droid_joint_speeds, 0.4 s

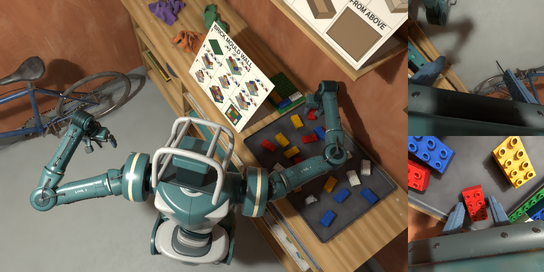R joints 95 62 -93 68 92 -91 6, 515 -483 24, 1 1 -100, 1 100 1, 46. L joints 89 115 -62 135 110 -109 23, 200 424 118, 0 0 -100, 0 100 0, 110. Torso joints 255. Base. Camera -269 -72 1320, 42 5 -91, 13 -99 0

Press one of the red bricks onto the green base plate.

[0.00, 0.00, 0.00, 0.00, 0.00, 0.00, 0.00, 0.79, 0.00, 0.00, 0.00, 0.00, 0.00, 0.00, 0.00, 0.00, 0.000, 0.000, 0.000, 0.000]
